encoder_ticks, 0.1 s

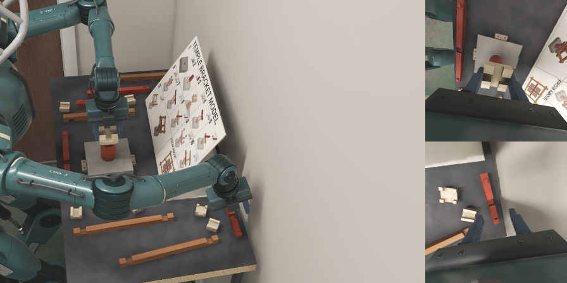R joints 96 33 -114 58 -82 59 -66, 661 -285 908, 31 1 -95, 95 2 31, 56. L joints 97 17 -92 110 -84 87 3, 354 -2 970, 0 0 -100, 100 -1 0, 52. Torso joints 380. Base. Camera 233 -1152 2200, 24 64 -73, 96 -24 11
3140,2420,755,2711,1113,2719,1303,56,3147,2236,998,3299,1092,3043,2078,52,380,0,0,2048

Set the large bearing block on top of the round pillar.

3140,2420,755,2711,1113,2719,1302,56,3138,2236,988,3300,1080,3035,2079,42,380,0,0,2048
